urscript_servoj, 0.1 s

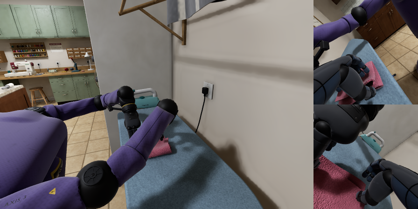R joints 107 -1 -67 44 98 -72 -39, 670 63 931, 4 9 -100, 15 98 9, 37, tips 16 14 105, 26 66 106, 7 66 106. L joints 102 32 -67 99 100 -75 -16, 544 68 930, 1 -1 -100, -13 99 -1, 37, tips 17 -13 106, 26 -67 107, 7 -67 107. Torso joints 161. Camera 508 -491 1295, 25 90 -36, 96 -28 -4
servoj([1.8670, -0.0213, -1.1647, 0.7662, 1.7181, -1.2570, -0.6890]) # right
rq_move(142) # right
set_thumb([0.016, 0.014, 0.105]) # right
set_index([0.026, 0.066, 0.106]) # right
set_middle([0.007, 0.066, 0.106]) # right
servoj([1.7846, 0.5671, -1.1653, 1.7233, 1.7425, -1.3123, -0.2867]) # left
rq_move(139) # left
set_thumb([0.017, -0.013, 0.106]) # left
set_index([0.026, -0.067, 0.107]) # left
set_middle([0.007, -0.067, 0.107]) # left
set_torso([0.161])

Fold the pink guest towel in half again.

servoj([1.8965, 0.0003, -1.2045, 0.7638, 1.7765, -1.2521, -0.7035]) # right
set_thumb([0.016, 0.014, 0.106]) # right
set_index([0.026, 0.066, 0.107]) # right
set_middle([0.007, 0.066, 0.107]) # right
servoj([1.8097, 0.5407, -1.1609, 1.7007, 1.7511, -1.3267, -0.2733]) # left
rq_move(92) # left
set_thumb([0.017, -0.006, 0.106]) # left
set_index([0.026, -0.075, 0.107]) # left
set_middle([0.007, -0.075, 0.107]) # left
